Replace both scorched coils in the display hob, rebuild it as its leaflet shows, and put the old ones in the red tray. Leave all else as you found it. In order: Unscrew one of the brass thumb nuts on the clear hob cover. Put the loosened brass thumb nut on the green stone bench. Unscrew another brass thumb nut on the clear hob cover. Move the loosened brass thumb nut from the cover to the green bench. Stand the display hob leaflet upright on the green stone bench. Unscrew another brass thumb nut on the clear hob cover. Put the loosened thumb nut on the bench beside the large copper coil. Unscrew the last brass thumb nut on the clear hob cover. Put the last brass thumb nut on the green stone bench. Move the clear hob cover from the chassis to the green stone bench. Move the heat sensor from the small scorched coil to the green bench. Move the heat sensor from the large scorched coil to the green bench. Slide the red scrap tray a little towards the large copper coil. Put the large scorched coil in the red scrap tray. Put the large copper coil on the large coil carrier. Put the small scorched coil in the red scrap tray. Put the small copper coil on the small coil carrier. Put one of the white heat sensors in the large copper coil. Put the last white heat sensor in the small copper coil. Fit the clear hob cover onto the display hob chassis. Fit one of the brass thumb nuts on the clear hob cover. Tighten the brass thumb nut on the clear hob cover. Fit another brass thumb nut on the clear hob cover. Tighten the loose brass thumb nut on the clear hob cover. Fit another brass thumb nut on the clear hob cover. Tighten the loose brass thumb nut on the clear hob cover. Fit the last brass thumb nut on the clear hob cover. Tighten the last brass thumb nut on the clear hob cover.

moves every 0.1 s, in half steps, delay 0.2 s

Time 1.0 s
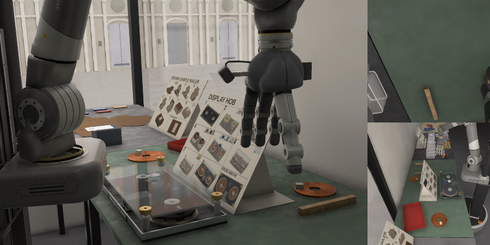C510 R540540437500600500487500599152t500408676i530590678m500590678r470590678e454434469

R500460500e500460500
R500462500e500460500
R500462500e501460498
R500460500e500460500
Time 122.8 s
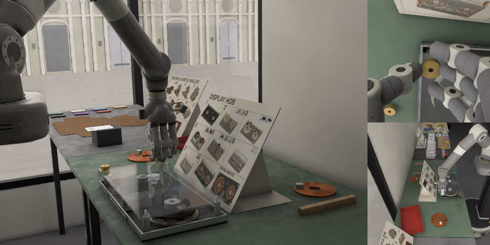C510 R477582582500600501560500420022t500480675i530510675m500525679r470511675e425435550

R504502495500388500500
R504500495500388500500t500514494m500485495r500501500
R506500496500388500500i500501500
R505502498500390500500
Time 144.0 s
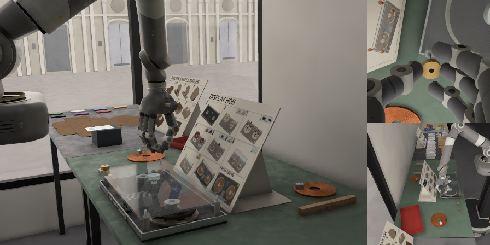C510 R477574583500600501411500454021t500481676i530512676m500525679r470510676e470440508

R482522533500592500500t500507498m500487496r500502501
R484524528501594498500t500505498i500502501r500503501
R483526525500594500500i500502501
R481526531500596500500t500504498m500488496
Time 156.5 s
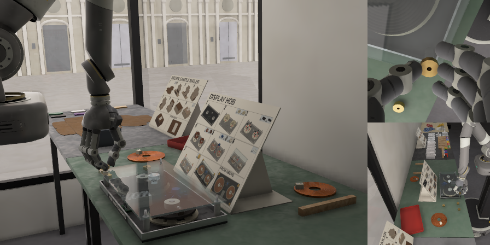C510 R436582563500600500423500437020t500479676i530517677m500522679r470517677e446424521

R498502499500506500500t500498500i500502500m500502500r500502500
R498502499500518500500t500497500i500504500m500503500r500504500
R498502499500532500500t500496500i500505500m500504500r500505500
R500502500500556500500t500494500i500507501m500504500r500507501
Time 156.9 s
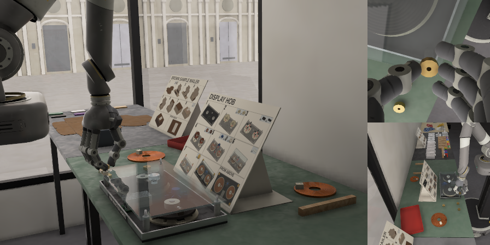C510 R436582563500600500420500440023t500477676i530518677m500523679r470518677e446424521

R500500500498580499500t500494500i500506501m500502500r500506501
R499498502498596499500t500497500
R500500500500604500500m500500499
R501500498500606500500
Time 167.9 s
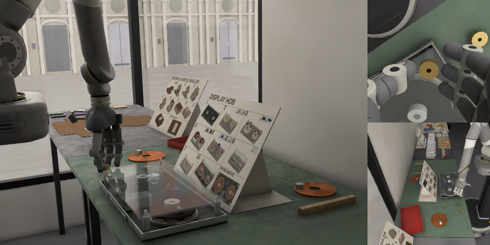C510 R436582563499600500541500591032t500471676i530526678m500527678r470526678e425420533

R500500500501614498500
R498500499500614500500
R500500500500612500500
R500500500500612500500
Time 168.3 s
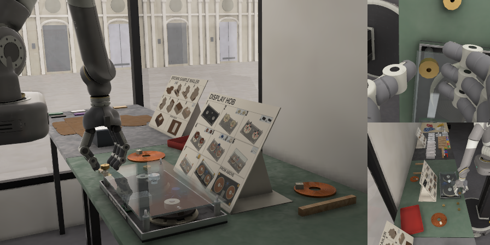C510 R436582563500600500597500525032t500471676i530526678m500527678r470526678e418420536

R500500500498614499500
R501500498498614499500
R498500499501614498500
R500500500501614498500
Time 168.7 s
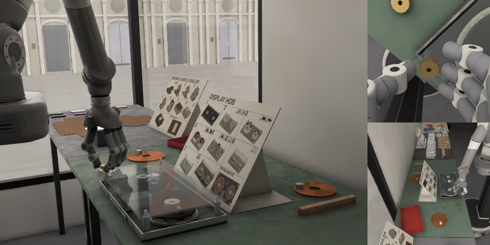C510 R436582563499600499581500441032t500471676i530526678m500527678r470526678e410421540

R500500500498614499500
R500500500498612499500
R500502500501612498500
R501502498501614498500
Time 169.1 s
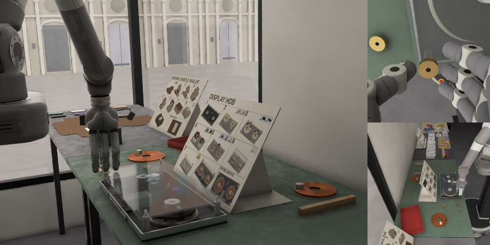C510 R436582563499600499505499400032t500471676i530526678m500527678r470526678e399423545

R501500498498614499500
R499500502498582499500
R499500502500534500500
hold
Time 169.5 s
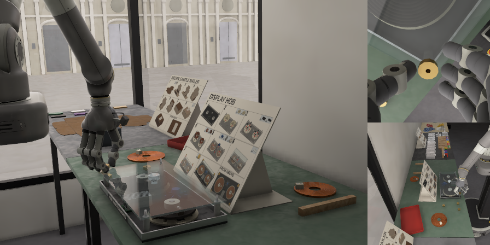C510 R436583563500600499428499431032t500471676i530526678m500527678r470526678e389428549

hold
Rt500502500i500499500m500499500r500499500
Rt500506500i500495500m500495500r500495500
R500500500500500500500m500495500
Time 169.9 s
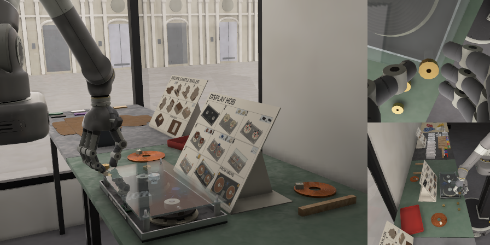C510 R436583563500600500423499437032t500471676i530526678m500527678r470526678e389428549

Rt500506500i500495500m500495500r500495500
Rt500500499i500495500m500499500r500495500
Rt500502499i500499500m500499499r500499500
Rt500510497i500497499m500495498r500498499
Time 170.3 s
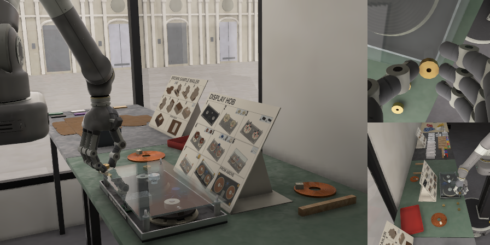C510 R436583563500600500423500437025t500475677i530520678m500523679r470520678e389428549

Rt500517494i500494497m500491497r500495497
Rt500520492i500492497m500489497r500492497
R497500496500470500500r500494498
R497500496500420500500m500487496r500496499
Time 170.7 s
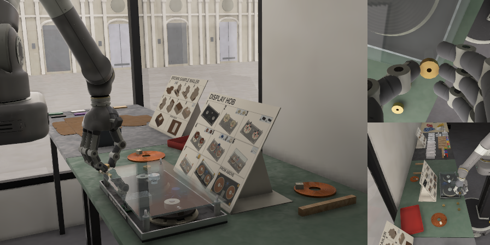C510 R436583563500600500423500436022t500478675i530514676m500524678r470515676e389428549

R498500495500392500500m500486496
R498498495500384500500i500499500
R498498495500382500500t500517494
R498498495499382502500
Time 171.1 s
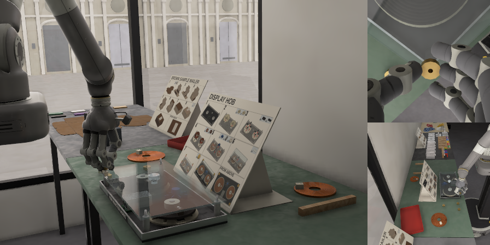C510 R436583563500600500473500404021t500479675i530511675m500524678r470512675e398424545

R499498493499382502500i500499500
R501500494502382501500
R503500495502384501500m500485495
R503498495500384500500t500515494
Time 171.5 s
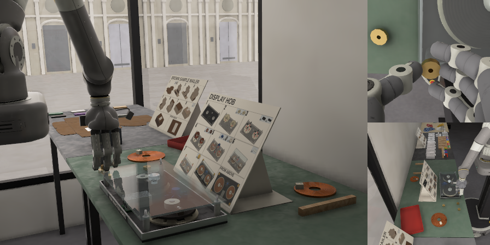C510 R435583563500600499559499420021t500480675i530511675m500524678r470511675e408421541

R504498497500384500500i500501500m500486496
R504500497499382502500
R505500498501382503500t500514494
R504498500501384503500
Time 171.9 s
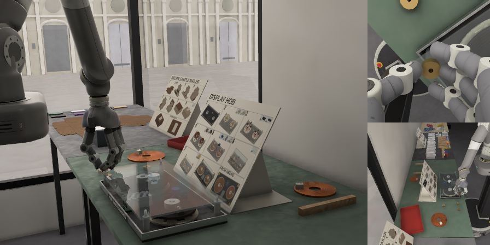C510 R435583563500600499600500507021t500480675i530511675m500524679r470511675e415420537

R504498500502384501500
R504500502502382501500t500515494i500499500m500485495
R504500502500382500500
R503498504500382500500
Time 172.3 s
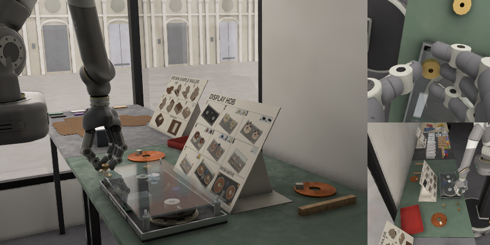C510 R435583562500600500566500575021t500480675i530511675m500524679r470511675e423420534

R502498505500382500500
R500500504502382501500
R500500504501382503500
R498498504499384502500
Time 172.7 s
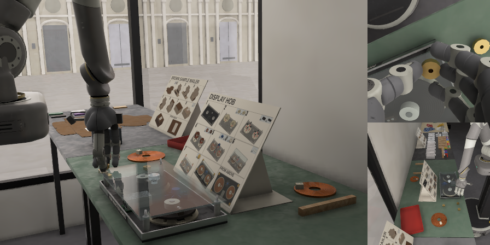C510 R436583562500600500482500598021t500480675i530510675m500524678r470511675e430420530

R498498504500384500500
R496500503500382500500
R496500503500382500500
R495500502502382501500
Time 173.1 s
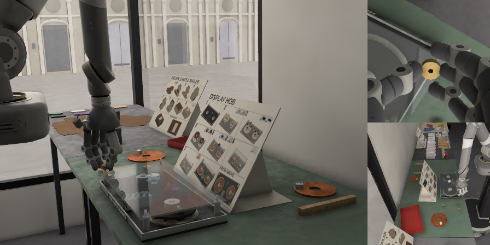C510 R436583562500600499412500548021t500480675i530510675m500524678r470511675e438422526

R496498500501386503500t500514495i500501500
R494498499499388502500
R494500499500412500500
R495500497500456500500m500486496r500500501
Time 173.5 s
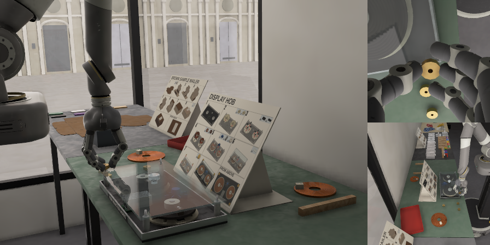C510 R436582563500600500407499462021t500479676i530511675m500523678r470511675e447424521

hold
hold
R500500500500500500500t500514495
hold
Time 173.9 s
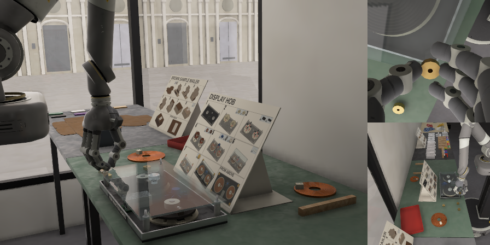C510 R436582563500600500423500437021t500479676i530511675m500523678r470512676e448425521

hold
hold
R500500500
hold
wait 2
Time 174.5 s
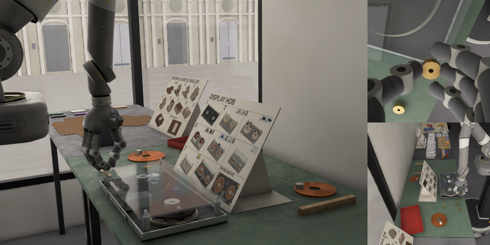C510 R436582563500600499423500437021t500480676i530511675m500524679r470511676e448425520

hold
R496500498t500506498m500492498
R494498495500502500500t500499500m500499500
R495498496500504500500t500499500i500502500m500502500r500502500
R496500498500506500500t500499499i500503500m500503500r500503500
R498500499500516500500t500498499i500505500m500505500r500505500
R498500499500530500500t500495499i500509501m500506500r500510501
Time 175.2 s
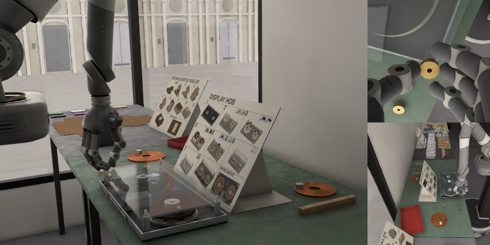C510 R436582563500600500421500438025t500476676i530512675m500525679r470512676e448425521

R498500499500556500500t500495500i500510502m500501500r500510502
R501498498500582500500t500496500i500509502m500498499r500508502
R500498500500600500500t500498500i500506502r500505501
R500500500500610500500t500499500
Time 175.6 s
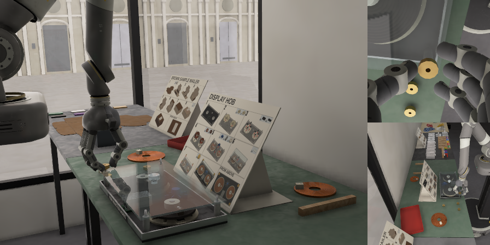C510 R435582563500600500405500468034t500472676i530521676m500529679r470522677e444423522

R500500500498612499500t500501500r500502500
R500500500498614499500t500501500i500501500
R500500500500614500500
R500500500501614498500
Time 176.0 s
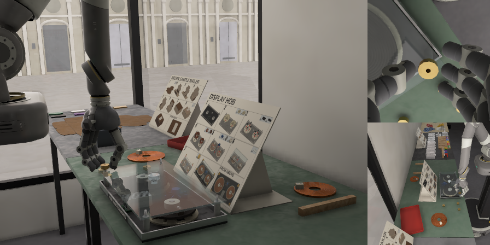C510 R435582563500600499413500550033t500471676i530526678m500527678r470526678e437421527

R500498500500616500500
R500498500500614500500
R501500498498614499500
R500500500498614499500
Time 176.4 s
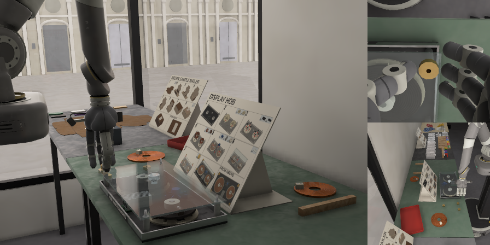C510 R435582563499600500485500599033t500471676i530526678m500527678r470526678e429420530

R500500500500614500500
R500500500500612500500
R501500498500614500500
R500500500501614498500
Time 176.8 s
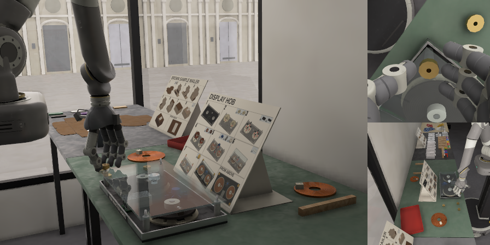C510 R436582563499600500567501574033t500471676i530526678m500527678r470526678e423420534

R500500500499614497500
R498500499498612499500
R500500500500612500500
R500500500501614498500
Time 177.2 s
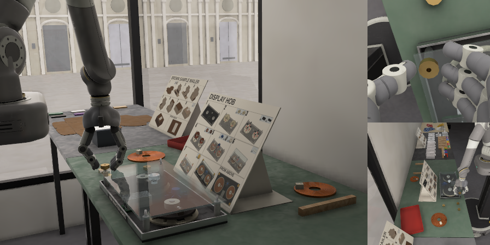C510 R436582563500600499600500494033t500471676i530526678m500527678r470526678e415420537

R498500499500614500500
R498500499500614500500
R502500501498612499500
R500500500498612499500
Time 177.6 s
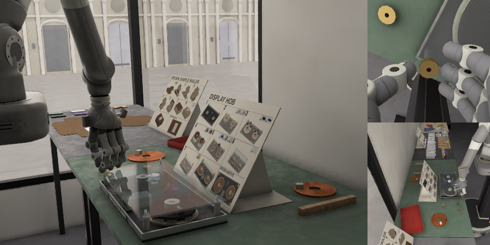C510 R435582563499600500558500419033t500471676i530526678m500527678r470526678e407421541

R500500500499614497500
R501500498499614497500
R500500500500612500500
R500502500500604500500
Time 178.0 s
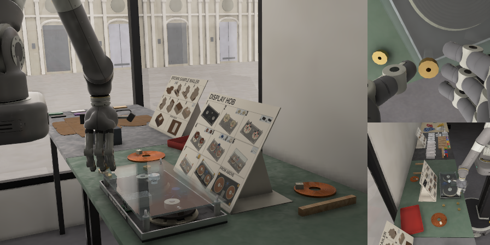C510 R436582563500600499474499404033t500471676i530526678m500527678r470526678e396424546

R500502500500564500500
R500500500500522500500
hold
hold
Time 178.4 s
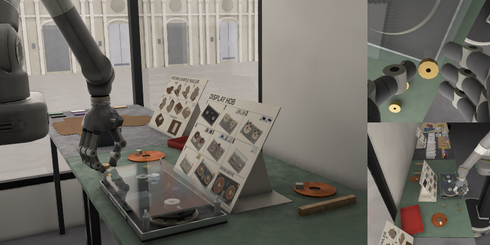C510 R435582563499600500422499437033t500471676i530526678m500527678r470526678e389427549

Rt500504500i500496500m500496500r500497500
Rt500505500m500490500r500491500
Rt500505500i500496500m500495500r500496500
Rt500505500i500495500m500495500r500496500
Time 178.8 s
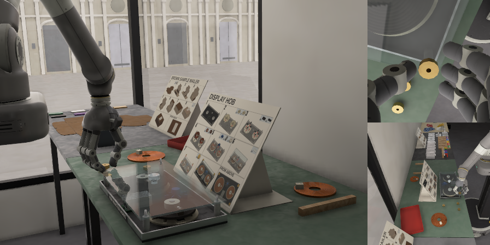C510 R436582563499600500422499437029t500473676i530525678m500525678r470525678e389427549

Rt500499500m500500499r500496500
Ri500496500
Rt500508497i500498499m500495498r500498499
Rt500515495i500496498m500491498r500496498
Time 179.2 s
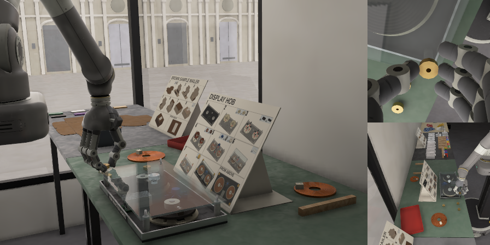C510 R436582563499600500423499437024t500475676i530519678m500523678r470518678e389427549

R500500500500492500500t500520492i500493497m500488496r500494497
R498500499500450500500t500518493
R497500496500406500500m500486496r500496499
R497498496500386500500t500516494
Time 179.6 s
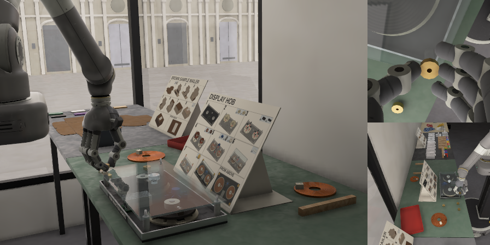C510 R436583563499600500428499431020t500479675i530514676m500523678r470513675e392426548

R497498496500382500500m500485496
R498498495500384500500
R498500495502382501500t500516494i500499500m500484495
R500500496501382503500
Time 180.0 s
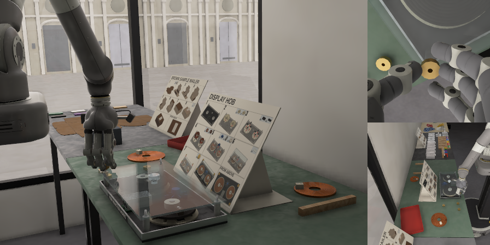C510 R436582563500600499505499400020t500479675i530512675m500523679r470510675e401423544

R500498496499384502500
R502498496500384500500
R502500496502382501500
R502500496501382503500
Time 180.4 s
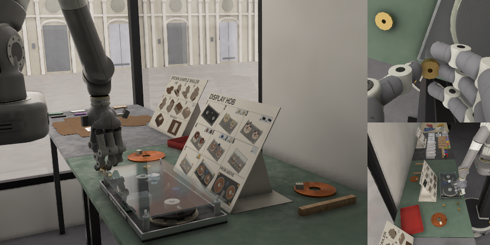C510 R435582563500600499581499441020t500479675i530511675m500523679r470510675e411420539

R504498497499384502500
R503498499500384500500
R503500499502382501500
R504500500501382503500
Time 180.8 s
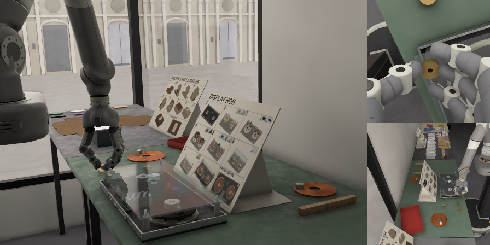C510 R435582563500600499596500527020t500479675i530511675m500523679r470510675e418420536

R504498502499384502500
R501498503500384500500t500514495
R501500503502382501500
R501500503501382503500
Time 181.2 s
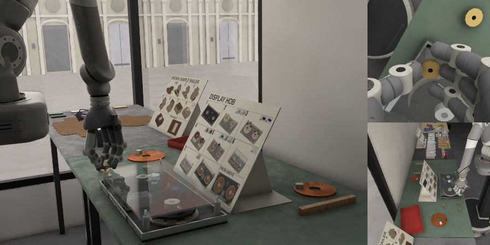C510 R435582562500600499539501592020t500479675i530511675m500523679r470510675e425420532

R501500503499382502500
R499500502500384500500i500501500
R498500504500384500500t500514495
R496500503500382500500t500513495
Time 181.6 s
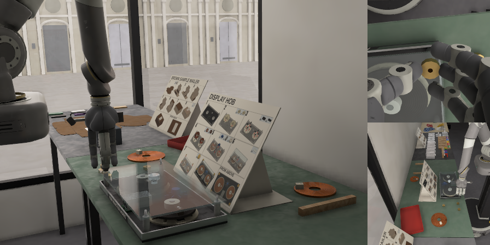C510 R436582562500600500443500582020t500479675i530511675m500523679r470510675e433420528

R497500501500382500500
R497500501499386502500
R496500500499388502500
R496500498500390500500
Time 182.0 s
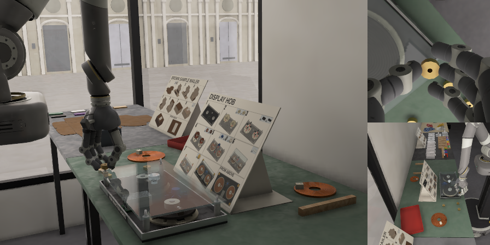C510 R436582563500600500402500518020t500479676i530512675m500523679r470510675e441422524

R496500498500394500500
R496500498500426500500
R499500497500470500500
hold
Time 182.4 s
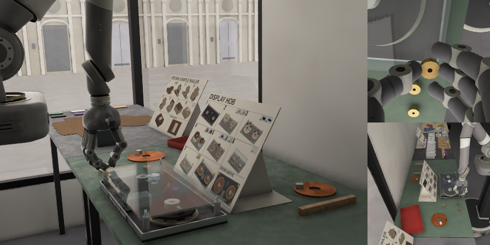C510 R436582563500600500418500442020t500479676i530512675m500523679r470510675e447424521

R496500498499500502500
hold
hold
R497492496500500500500
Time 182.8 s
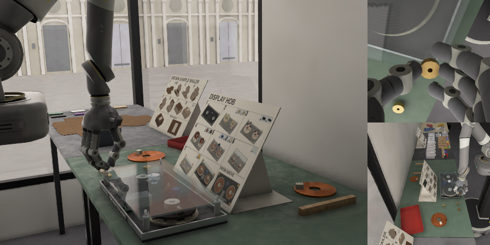C510 R436582563500600500423500437020t500479676i530512675m500523679r470510675e448425520

R497484496
R496476498
R498472504500504500500
R496466518500518500500
